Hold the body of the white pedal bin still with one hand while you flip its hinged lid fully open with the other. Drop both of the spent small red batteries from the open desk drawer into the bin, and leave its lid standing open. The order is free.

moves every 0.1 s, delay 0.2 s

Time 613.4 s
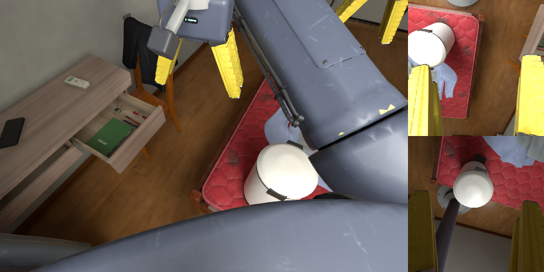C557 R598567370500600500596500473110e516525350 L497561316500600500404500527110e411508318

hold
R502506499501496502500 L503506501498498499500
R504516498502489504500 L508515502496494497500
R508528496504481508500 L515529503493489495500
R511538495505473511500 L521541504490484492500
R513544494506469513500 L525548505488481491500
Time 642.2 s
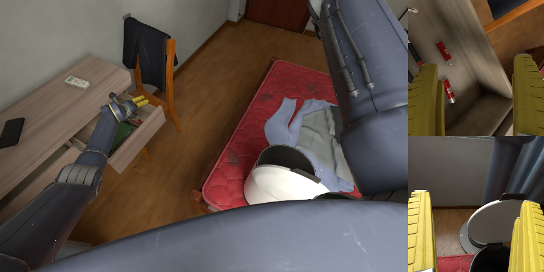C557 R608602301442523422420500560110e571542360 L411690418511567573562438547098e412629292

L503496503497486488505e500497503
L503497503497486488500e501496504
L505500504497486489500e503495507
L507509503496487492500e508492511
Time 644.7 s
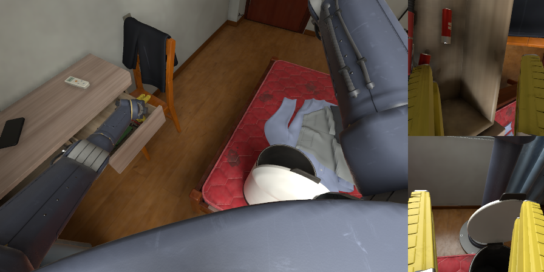C557 R608602301442523422420500560110e571542360 L417697422499574567518434573108e417618303

L500502499
L500502499
L500502499500500500500
hold
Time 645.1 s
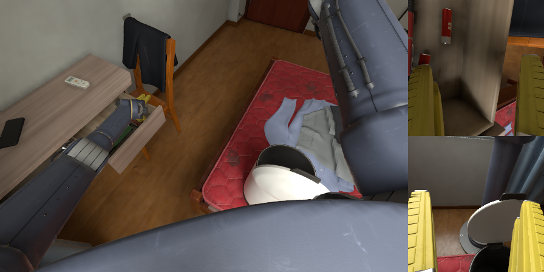C557 R608602301442523422420500560110e571542360 L417697422499574567518434573108e416617304

hold
hold
L500502500501501500500
L501501499503504500500
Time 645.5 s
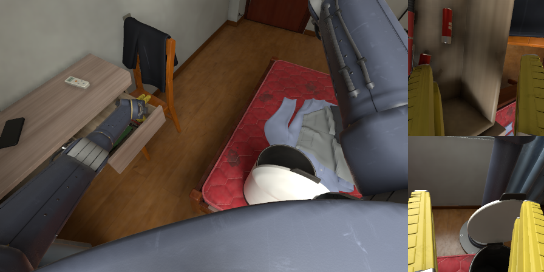C557 R608602301442523422420500560110e571542360 L417698422499574567518434573108e416617304

L501500499505507499500
L501499498507509499500
L501499498508510499500
L502499496508511499500
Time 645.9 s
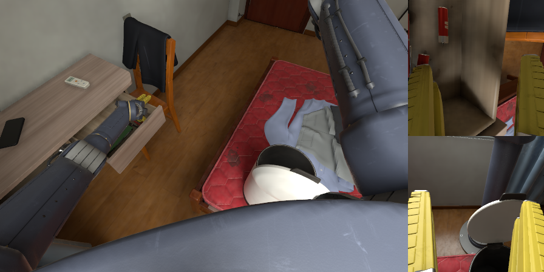C557 R608602301442523422420500560110e571542360 L417697422504572570523431569108e414618303

L501498496508511499500
L501498497508511498500
L500498497508511498500
L500498496508511498500
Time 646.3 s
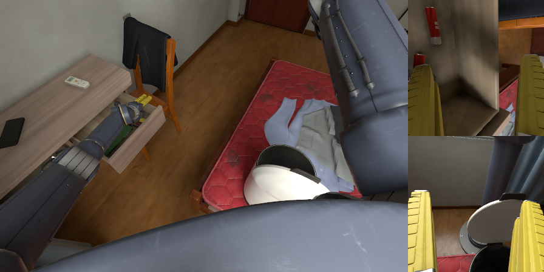C557 R608602301442523422420500560110e571542360 L418696421517563576532424556108e409621299

L500498495508511497500
L500498496507510497500
L500498497506508497500
L500499497505506497500
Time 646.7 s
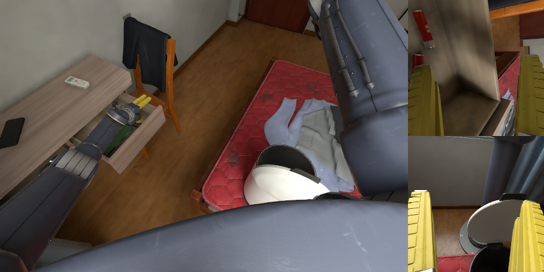C557 R608602301442523422420500560110e571542360 L418695420530555578537418544108e409622298

L500499497504505498500
L500498498503502499500
L499496499
L500494499501499500500
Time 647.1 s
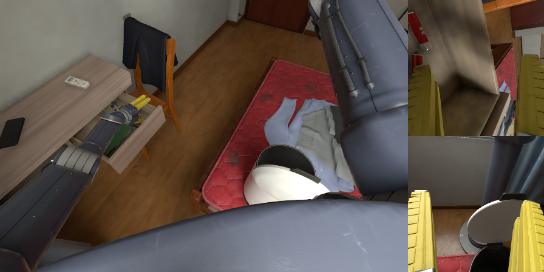C557 R608602301442523422420500560110e571542360 L418694419536551578538415537108e411621299

L500492500
L501495499
L500498500500500499500
hold
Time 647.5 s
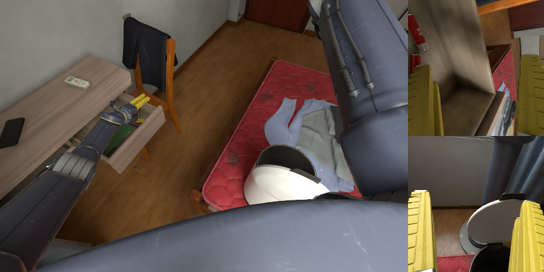C557 R608602301442523422420500560110e571542360 L417691419535550579538415537108e408623296

hold
L499494498501502504496
L497489496502505508485
L495492496502508512500
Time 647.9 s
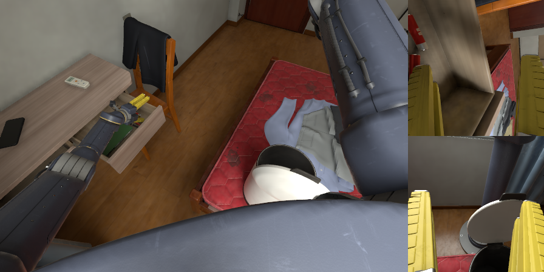C557 R608602301442523422420500560110e571542360 L418691419536550579538415537108e407623296

L496498497502510514474
L497500498503511516500
L496501497503511516474
L496501498503511516500
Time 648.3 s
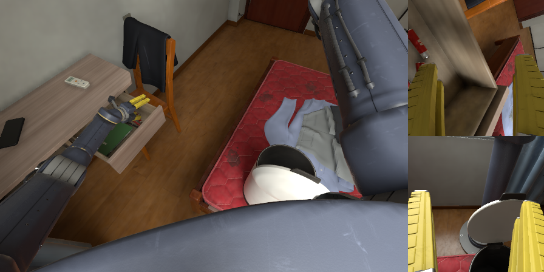C557 R608602301442523422420500560110e571542360 L416689417535555576559424527086e400622293

L496501498503511516488
L496501498503511517500
L496501498503511517487
L496502498503511516500
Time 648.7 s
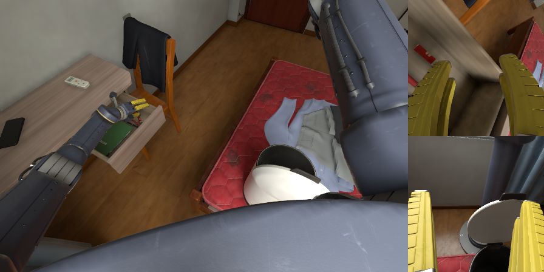C557 R608602301442523422420500560110e571542360 L414689416533559573579440513062e398620294

L496505497502511516495
L496508497502511516500
L497509498503511516500
L497511498503511516500
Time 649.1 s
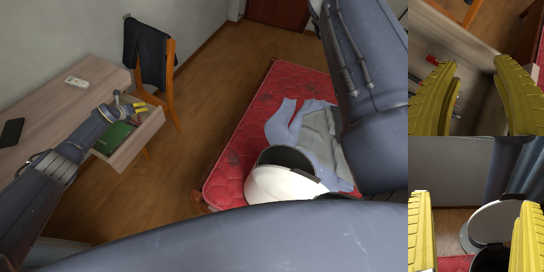C557 R608602301442523422420500560110e571542360 L413691415530564570592460497051e397619295

L498513499503510516500
L497514499503510517500
L498515498503511516500
L498513498502510515500
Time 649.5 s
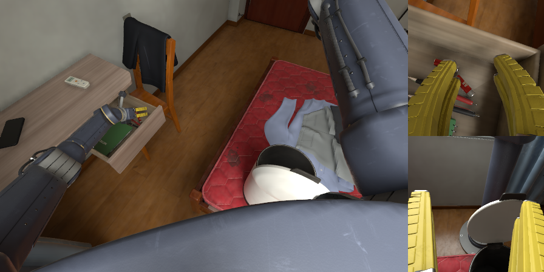C557 R608602301442523422420500560110e571542360 L412696415525568569597483481051e399618296

L499511499502508512500
L498506500501504508500
L499503499
L500500500500500500500
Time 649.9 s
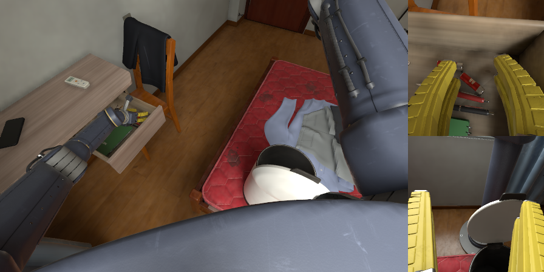C557 R608602301442523422420500560110e571542360 L411701414522570568595501469051e402618298

hold
hold
L491497502502496504500
L482495504504493507500
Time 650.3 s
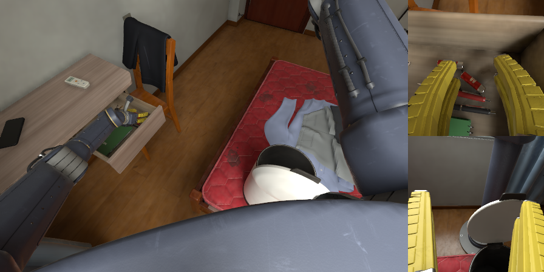C557 R608602301442523422420500560110e571542360 L411701414521570568595501469051e402618298

L477496505505492508500
L477499505505492508500
L480502504505493507500
L483504503504494505500
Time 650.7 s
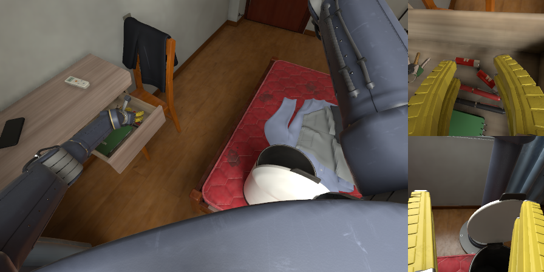C557 R608602301442523422420500560110e571542360 L402699416507567574597513480051e399618296

L491504502502496503500
hold
L499501501
hold
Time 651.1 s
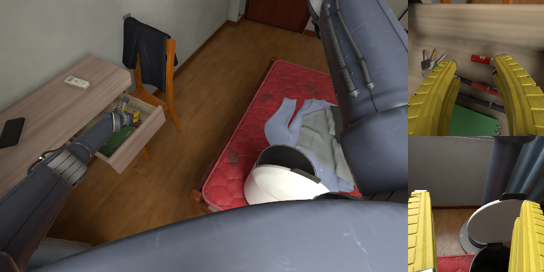C557 R608602301442523422420500560110e571542360 L398700417499564577597518486051e401620296

hold
hold
L500501500
L500502500
L500502500
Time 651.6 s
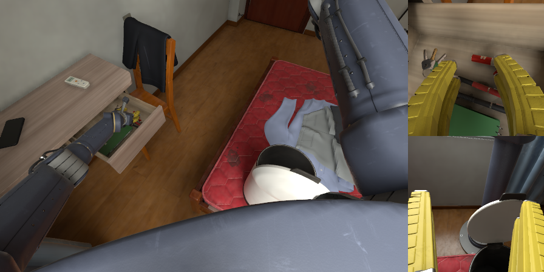C557 R608602301442523422420500560110e571542360 L398701417499564577597518486051e402620297

L500502500
L500502500
hold
L500501500
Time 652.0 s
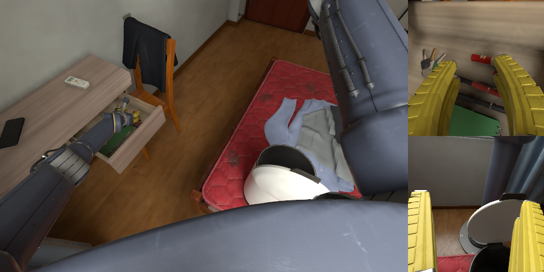C557 R608602301442523422420500560110e571542360 L398702417499564577597518486051e403620297

hold
L500502500
hold
hold
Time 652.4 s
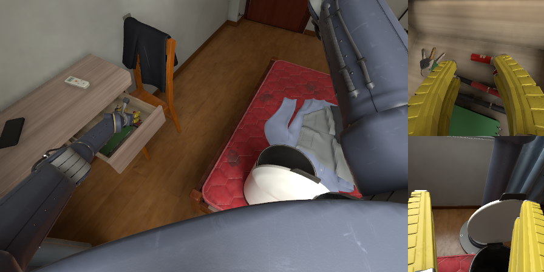C557 R608602301442523422420500560110e571542360 L398702417499564577597518486051e404619298

L499502500
hold
L500500500
hold
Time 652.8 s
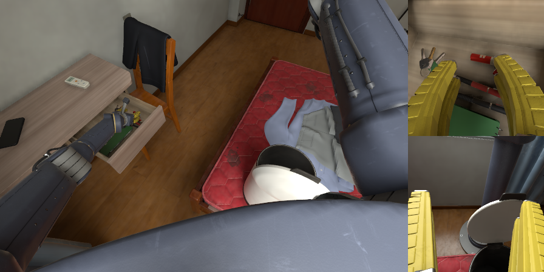C557 R608602301442524422420500560110e571542360 L398702417499564577597518486051e404619298

hold
hold
hold
hold
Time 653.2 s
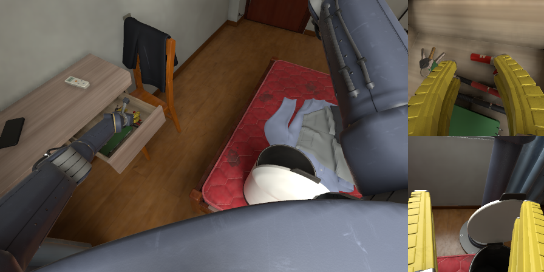C557 R608602301442523422420500560110e571542360 L398702417499564577597518486051e404619298

L501500501
L501500502
L502500503
L503500503
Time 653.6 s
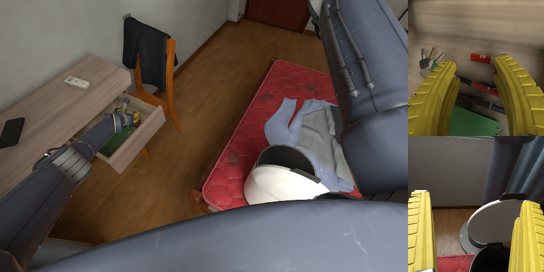C557 R608602301442523422420500560110e571542360 L398702417499564577597518486051e404619298

L503500503
L502500503
L501498502
L499496500
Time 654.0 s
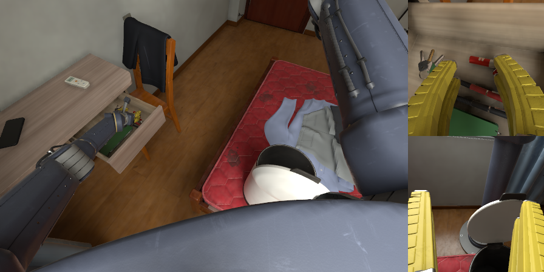C557 R608602301442523422420500560110e571542360 L399702418499564577597518486051e407618300

L494496498500496500500
L489498497500493500500
L490501496500492500500
L493504496500492500500
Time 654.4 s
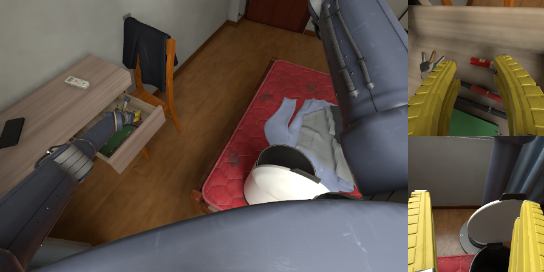C557 R608602301442523422420500560110e571542360 L398701418496564576598518489051e405620298

L497505498500494500500
L500505499500496500500
L502503501
L503501502
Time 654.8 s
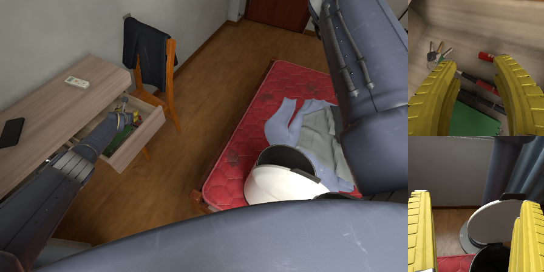C557 R608602301442523422420500560110e571542360 L395702417489565575598518499051e407622297

L504499504
L506500504
L508500505
L508500504
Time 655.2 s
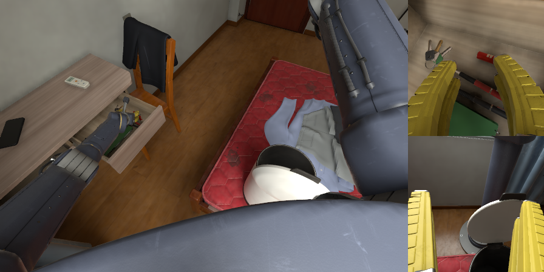C557 R608602301442524422420500560110e571542360 L396703418489565575598518500051e410621299

L508500503
L508500503
L507500502e501495504
L505500501e496494504
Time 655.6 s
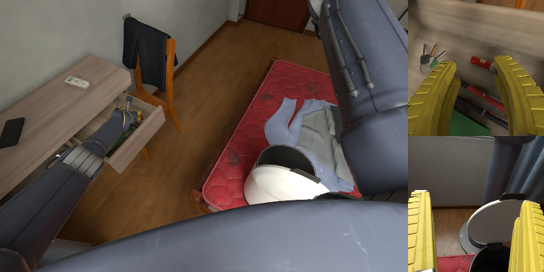C557 R608602301442524422420500560110e571542360 L400703419489565575598518499051e413621301

L502500500e495495503
L502500500e496497501
L500496501e491494501
L499493500500501500497e483491501
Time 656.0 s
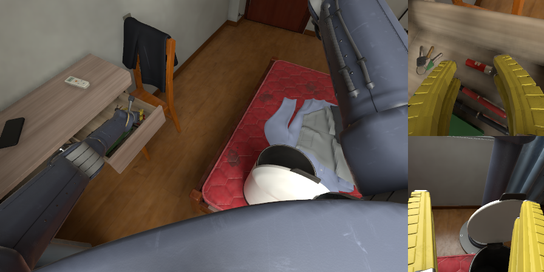C557 R608602301442523422420500560110e571542360 L402703420488564576598518500051e412619302

L502490496499504498506e469490495
L507491490498508496490e462489492
L509495490497509495500
L509500493497508495495
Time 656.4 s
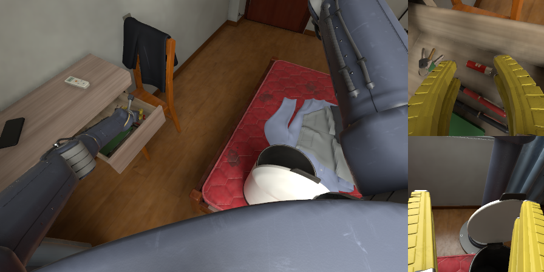C557 R608602301442523422420500560110e571542360 L402699419492565575599517496051e402615300

L510501496498508495500
L510501495498507496500e494482510
L510501495498507496500
L510502495498506496496
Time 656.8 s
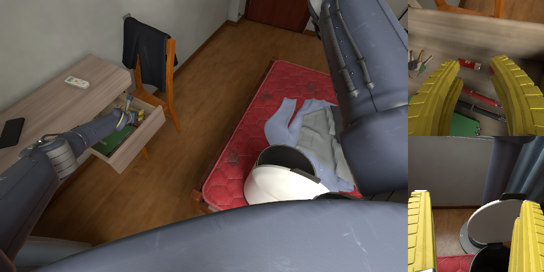C557 R608602301442523422420500560110e571542360 L406699416504567574598510485044e397609302

L509503495498505497500e509477518
L508502496498505498500e514477520
L502498498498504498506e514478518
L499497499499504498500
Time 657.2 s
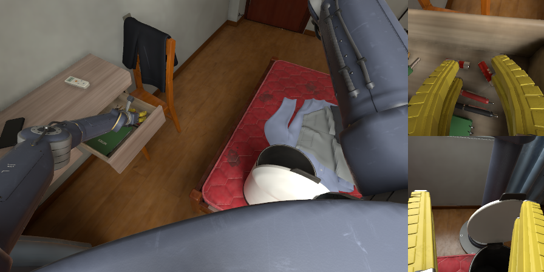C557 R608602301442524422420500560110e571542360 L410701415514568572597505477043e401601310

L501499498499504498500e504495504
L505502497498504499500e501501500
L504502497498503499500
hold
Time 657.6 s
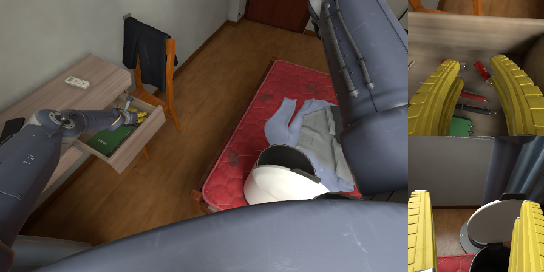C557 R608602301442524422420500560110e571542360 L410700414519569570596502472041e403598312

hold
hold
hold
L501499504502501502500
L501499508503502504500
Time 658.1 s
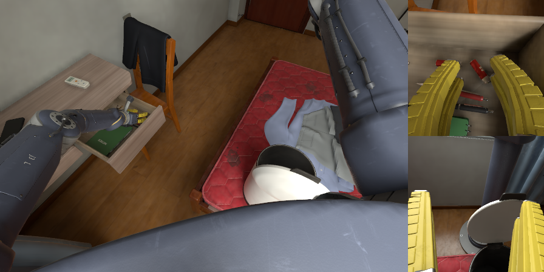C557 R608602301442523422420500560110e571542360 L411700413521570568595501469041e403598312

L504504507504503505500
L505510504504503505500e513522493
L503512502503502503500e515524491
L501509502
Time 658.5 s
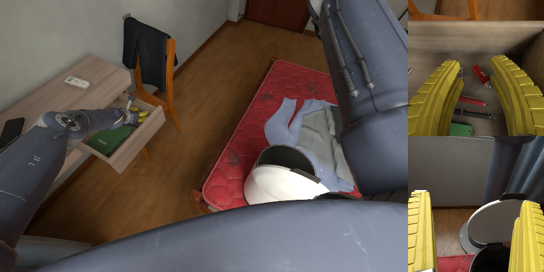C557 R608603301442523422420500560110e571542360 L413701416520568570594507466041e407603311

L501506501
L500504500
L498502500
L497501499
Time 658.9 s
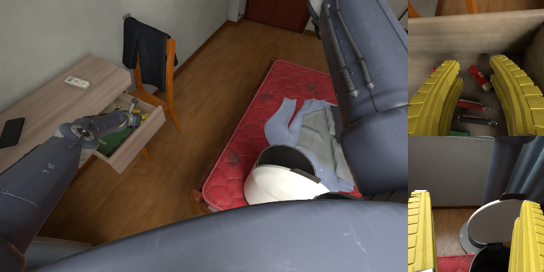C557 R608602301442523422420500560110e571542360 L413704416520567571593510465041e412608309

L495500499
L493499499
L493500499
L493500499
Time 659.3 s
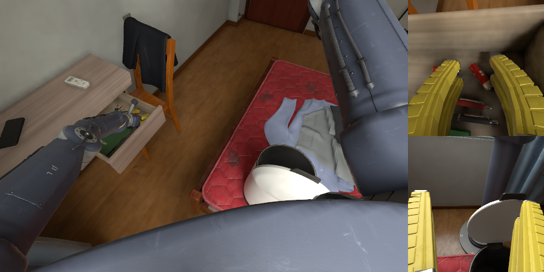C557 R608602301442523422420500560110e571542360 L412705416520567571593510465041e412609309

L495500499
L494500499
L495500499
hold
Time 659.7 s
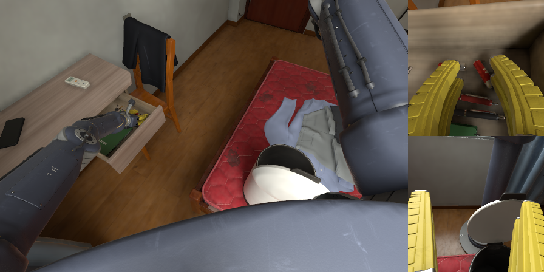C557 R608602301442523422420500560110e571542360 L409705415520567571593510465041e412610308

L499497500e489494500
L502494500
L503491500499498499500
L506492499497496497500
